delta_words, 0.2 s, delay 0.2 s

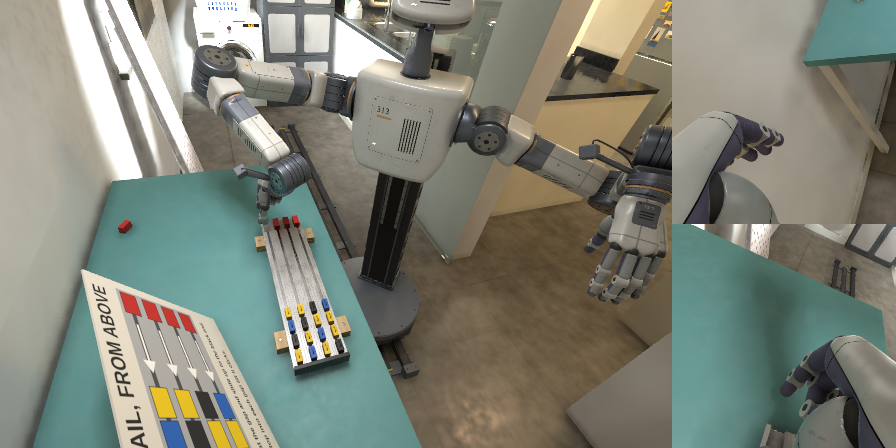R -168 587 708, -27 96 -7, -25 0 97, 30, tips 15 16 124, 15 78 126, 6 43 74, -10 40 65, -21 39 58. L 494 422 399, 0 100 0, 43 0 90, 96, tips 15 12 123, 21 -106 124, 4 -106 125, -13 -107 122, -28 -104 102. Base. Camera 663, 4 66 75, 100 -7 0

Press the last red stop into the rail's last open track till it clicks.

R left 121 up 2 near 10 tipnear 1 cw 9 tipleft 4 open 1t500500500i500500500m500500501r500500501l500500500 L left 1 tipaway 0 B500500500
